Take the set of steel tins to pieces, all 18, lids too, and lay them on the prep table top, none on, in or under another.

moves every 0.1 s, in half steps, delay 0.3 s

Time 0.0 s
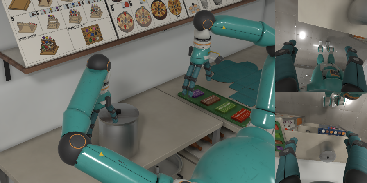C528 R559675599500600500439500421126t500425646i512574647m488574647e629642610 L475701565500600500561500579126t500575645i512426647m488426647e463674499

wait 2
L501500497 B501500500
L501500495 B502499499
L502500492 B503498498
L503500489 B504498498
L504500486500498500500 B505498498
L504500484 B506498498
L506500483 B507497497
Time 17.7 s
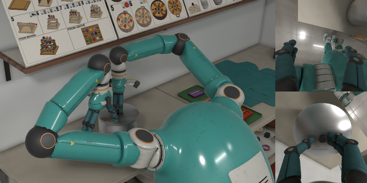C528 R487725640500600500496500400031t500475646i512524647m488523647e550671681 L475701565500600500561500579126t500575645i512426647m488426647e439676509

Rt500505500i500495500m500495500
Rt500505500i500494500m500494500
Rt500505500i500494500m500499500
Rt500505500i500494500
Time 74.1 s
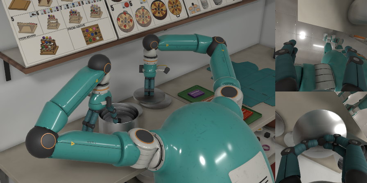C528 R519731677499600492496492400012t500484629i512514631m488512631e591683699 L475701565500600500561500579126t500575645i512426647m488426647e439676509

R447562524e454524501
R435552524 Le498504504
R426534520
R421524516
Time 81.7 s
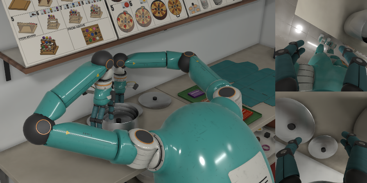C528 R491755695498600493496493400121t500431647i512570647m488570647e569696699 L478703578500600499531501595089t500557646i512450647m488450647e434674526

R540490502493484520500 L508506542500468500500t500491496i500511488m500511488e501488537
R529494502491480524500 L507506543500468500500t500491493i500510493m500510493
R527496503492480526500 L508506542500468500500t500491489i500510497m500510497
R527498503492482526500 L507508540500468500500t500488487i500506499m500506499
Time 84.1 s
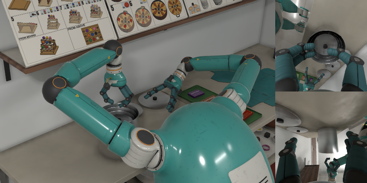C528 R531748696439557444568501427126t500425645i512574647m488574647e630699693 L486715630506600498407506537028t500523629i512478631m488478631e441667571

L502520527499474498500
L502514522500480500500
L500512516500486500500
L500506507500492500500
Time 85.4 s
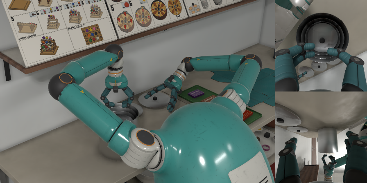C528 R531748696439557444568500426126t500425645i512574647m488574647e630699693 L487724640507600499400507504028t500523629i512478631m488478631e443669577

L499546503
L501546502
L500542500
L500534500
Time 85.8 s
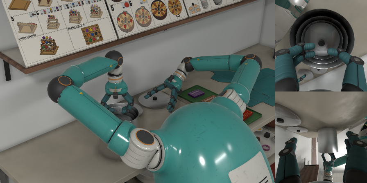C528 R531748696439557444568500426126t500425645i512574647m488574647e630699693 L487732641507600499400507504028t500523629i512478631m488478631e442673579

L500522500
L500510500
hold
L500502500
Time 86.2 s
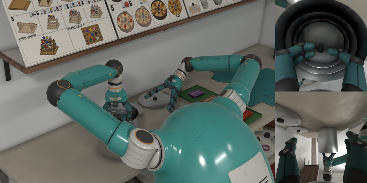C528 R531748696439557444568500426126t500425645i512574647m488574647e630699693 L487740641507600499400507504028t500523629i512478631m488478631e441676580

Lt500500501
hold
hold
hold
Lt500500501
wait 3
L500502500
hold
hold
Lt500496501i500505500m500505500
hold
Lt500496500i500505500m500505500
Lt500497500i500505500m500505500
Lt500497500i500501500m500505500
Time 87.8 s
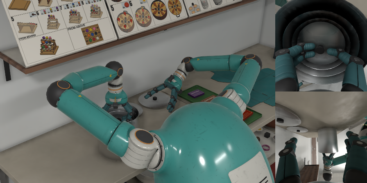C528 R531748696439557444568500426126t500425645i512574647m488574647e630699693 L486741641507600500400507504025t500522629i512480631m488480631e441676580

L500500500m500505500
Lt500497500m500505500
L500502500t500496500m500500499
Lt500501500i500501499m500501499
Lt500495497i500506497m500506497
L500502500t500489493i500512494m500512494
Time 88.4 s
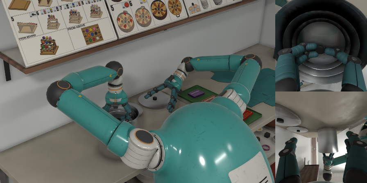C528 R531748696439557444568500426126t500425645i512574647m488574647e630699693 L487741641507600499400507504015t500516630i512482631m488486631e441677580

Lt500488493m500512494
Lt500489494i500510496
hold
L499496498
L499488498
L500476500t500488493i500511495m500511494
L501472502t500487491i500512493m500512492
L503480501t500485490i500514492m500514491
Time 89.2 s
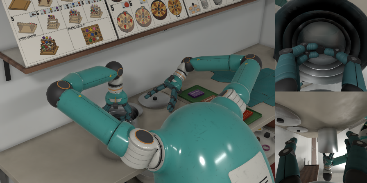C528 R531749696439557444568500426126t500425645i512574647m488574647e630699693 L487741641507600499400507504012t500515629i512484631m488488631e440676580

L502484499t500484489i500514491
L500488500t500483489i500516491m500516491
hold
hold
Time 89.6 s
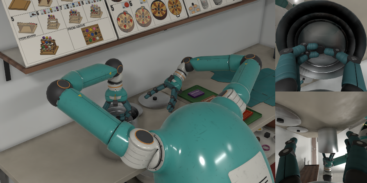C528 R531748696439557444568500426126t500425645i512574647m488574647e630699693 L487738641507600499400507504012t500515629i512485631m488488631e441675579

hold
hold
hold
L500490500
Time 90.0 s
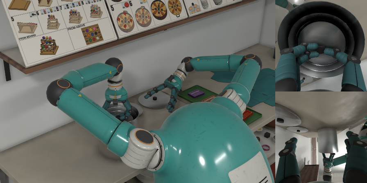C528 R531748696439557444568500426126t500425645i512574647m488574647e630699693 L487737641507600499400507504011t500515630i512485632m488489632e441675579

L500486500
L500482500
L500478500
L500472500
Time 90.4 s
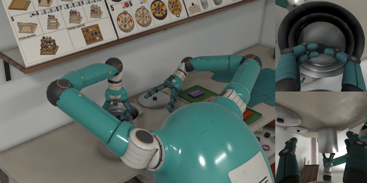C528 R531748696439557444568500426126t500425645i512574647m488574647e630699693 L487737641507600499400507504011t500515630i512485632m488489632e441675579

L500468500
L500468500
L500468500
L502466499
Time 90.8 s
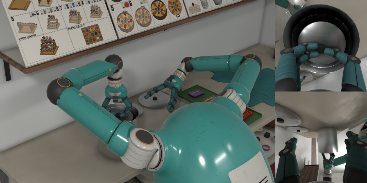C528 R531748696439557444568500426126t500425645i512574647m488574647e630699693 L486732641507600499400507504011t500515630i512485632m488489632e442673578

L502466499
L500470500
L500472500
L500476500
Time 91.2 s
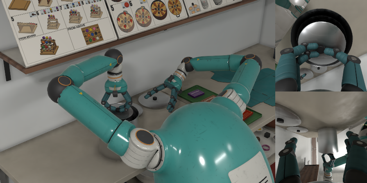C528 R531748696439557444568500426126t500425645i512574647m488574647e630699693 L487726641507600499400507504011t500515630i512485632m488489632e443670578

L500480500
hold
L502492499
hold
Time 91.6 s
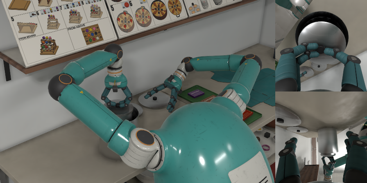C528 R531748696439557444568500426126t500425645i512574647m488574647e630699693 L486722641507600499400507504011t500515630i512485632m488489632e443669578

hold
hold
L500486500500504500500
L500476500500508500500
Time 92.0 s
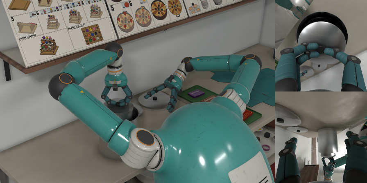C528 R531749696439557444568500426126t500425645i512574647m488574647e630699693 L487721641507600499400507504011t500515630i512485632m488489632e443669578

L499464498500510500500
L501456497500512500500
L502448499500514500500
L503444501500516500500
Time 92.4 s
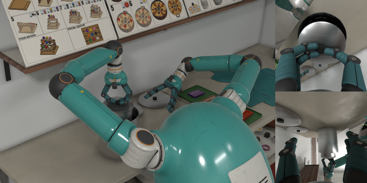C528 R531749696439557444568500426126t500425645i512574647m488574647e630699693 L486718641507600499401507509011t500515630i512485632m488489632e444668578

L500444500500518500500
L500442500500518500500
L500442500500518500500
L504442502501518502500
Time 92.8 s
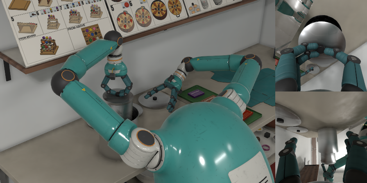C528 R531749696439557444568500426126t500425645i512574647m488574647e630699693 L487707641507600498403507521011t500515630i512485632m488489632e446664578

L512448512501520502500
L520458523500520500500
L528474532500520500500e535488532
L533486536500520500500
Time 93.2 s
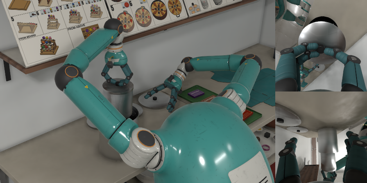C528 R531748696439557444568500427126t500425645i512574647m488574647e630699693 L487696642506600498407507535011t500515630i512485632m488489632e450661581

L534494538500518500500
L535494540500516500500
L535494540501516502500
L537494539503518501500
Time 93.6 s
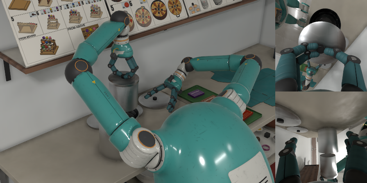C528 R531749696439557444568500427126t500425645i512574647m488574647e630699693 L494693650506600496413507548011t500515630i512485632m488489632e458659589

L536494537502518499500
L534494538500516500500
L534494538500516500500
L535496540501516502500
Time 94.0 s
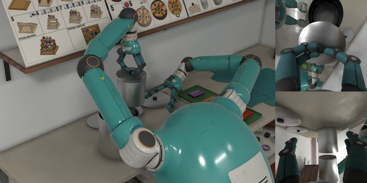C528 R531749696439557444568500427126t500425645i512574647m488574647e630699693 L502693658506600496420507559011t500515630i512485632m488489632e467660598

L535496540503518501500
L531498537502518499500
L524514530500512500500
L517532520501508502500
